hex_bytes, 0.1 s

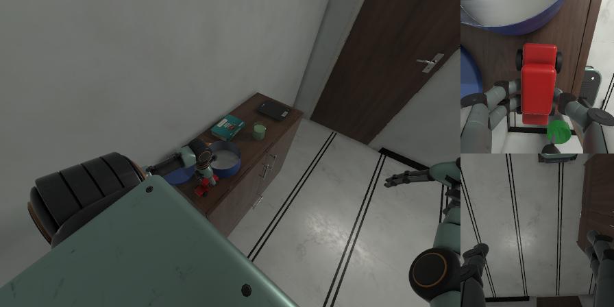R 572 486 228, 0 100 0, -76 0 65, 126, tips 0 -75 146, 12 74 147, -12 74 147. L -113 710 400, -1 100 0, 77 0 -64, 33, tips 0 25 145, 12 -25 147, -12 -25 147. Camera 788, 0 78 63, 100 0 0

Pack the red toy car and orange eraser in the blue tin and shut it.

80080080080080080000080080080080080080080080080081E7FA6DE7F680B781DAA800800800800800800800800800
